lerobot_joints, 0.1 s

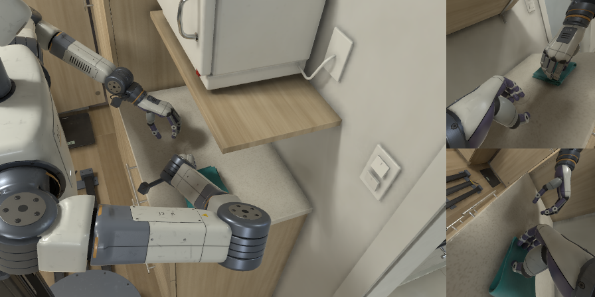R joints 77 15 -118 106 28 -36 31, 420 93 858, 34 -1 -94, 2 100 0, 35, tips 15 22 124, 21 71 125, 4 72 125, -13 72 122, -28 74 109. L joints -16 77 -22 120 64 -11 9, 410 269 897, 14 -34 -93, -86 42 -28, 36, tips 15 -21 125, 21 -72 126, 4 -72 125, -12 -73 122, -28 -74 109. Torso joints 773. Base. Camera 196 -584 1778, 31 61 -73, 93 -37 8
{"right_j1.pos": 77.4, "right_j2.pos": 14.9, "right_j3.pos": -118.0, "right_j4.pos": 105.9, "right_j5.pos": 27.5, "right_j6.pos": -35.5, "right_j7.pos": 30.9, "right_grip.pos": 37, "right_thumb_x.pos": 14.8, "right_thumb_y.pos": 21.7, "right_thumb_z.pos": 124.2, "right_index_x.pos": 21.0, "right_index_y.pos": 71.3, "right_index_z.pos": 124.7, "right_middle_x.pos": 3.7, "right_middle_y.pos": 72.2, "right_middle_z.pos": 125.2, "right_ring_x.pos": -12.7, "right_ring_y.pos": 71.8, "right_ring_z.pos": 122.0, "right_little_x.pos": -27.7, "right_little_y.pos": 74.4, "right_little_z.pos": 109.1, "left_j1.pos": -16.1, "left_j2.pos": 77.2, "left_j3.pos": -21.8, "left_j4.pos": 120.3, "left_j5.pos": 64.1, "left_j6.pos": -10.7, "left_j7.pos": 9.3, "left_grip.pos": 37, "left_thumb_x.pos": 15.0, "left_thumb_y.pos": -21.4, "left_thumb_z.pos": 124.5, "left_index_x.pos": 21.1, "left_index_y.pos": -71.9, "left_index_z.pos": 125.7, "left_middle_x.pos": 3.9, "left_middle_y.pos": -72.1, "left_middle_z.pos": 125.4, "left_ring_x.pos": -12.3, "left_ring_y.pos": -72.7, "left_ring_z.pos": 121.8, "left_little_x.pos": -27.9, "left_little_y.pos": -73.8, "left_little_z.pos": 109.1, "t1.pos": 772.7, "forward.pos": 0.0, "left.pos": 0.0, "turn_left.pos": 0.0}

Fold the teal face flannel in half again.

{"right_j1.pos": 77.5, "right_j2.pos": 17.0, "right_j3.pos": -116.7, "right_j4.pos": 108.8, "right_j5.pos": 25.4, "right_j6.pos": -36.5, "right_j7.pos": 31.5, "right_grip.pos": 36, "right_thumb_x.pos": 14.7, "right_thumb_y.pos": 21.4, "right_thumb_z.pos": 123.8, "right_index_x.pos": 21.1, "right_index_y.pos": 71.3, "right_index_z.pos": 125.7, "right_middle_x.pos": 3.6, "right_middle_y.pos": 72.2, "right_middle_z.pos": 125.2, "right_ring_x.pos": -12.6, "right_ring_y.pos": 71.9, "right_ring_z.pos": 122.1, "right_little_x.pos": -27.7, "right_little_y.pos": 73.9, "right_little_z.pos": 109.0, "left_j1.pos": -16.3, "left_j2.pos": 77.2, "left_j3.pos": -21.6, "left_j4.pos": 120.4, "left_j5.pos": 63.9, "left_j6.pos": -10.8, "left_j7.pos": 9.5, "left_grip.pos": 37, "left_thumb_x.pos": 14.9, "left_thumb_y.pos": -21.5, "left_thumb_z.pos": 124.5, "left_index_x.pos": 21.1, "left_index_y.pos": -72.0, "left_index_z.pos": 125.7, "left_middle_x.pos": 3.8, "left_middle_y.pos": -72.3, "left_middle_z.pos": 125.4, "left_ring_x.pos": -13.0, "left_ring_y.pos": -72.3, "left_ring_z.pos": 122.2, "left_little_x.pos": -27.8, "left_little_y.pos": -73.9, "left_little_z.pos": 109.1, "t1.pos": 772.8, "forward.pos": 0.0, "left.pos": 0.2, "turn_left.pos": 0.0}
